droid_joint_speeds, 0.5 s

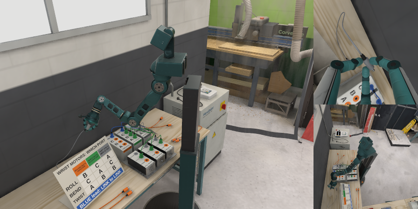R joints -1 28 99 41 -102 89, 602 78 291, 49 1 -87, 15 -99 7, 17, tips 0 -17 151, 16 9 152, -13 8 151. Torso joints 836. Base. Camera -238 1325 1252, 22 -85 -48, -97 -24 -2

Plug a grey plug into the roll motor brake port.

[0.00, -0.17, 0.53, -0.03, 0.15, -0.12, 0.99, 0.000, 0.002, -0.001, 0.000, 0.000, 0.000, 0.000, 0.000, 0.000, 0.000, 0.000, 0.000, 0.000]
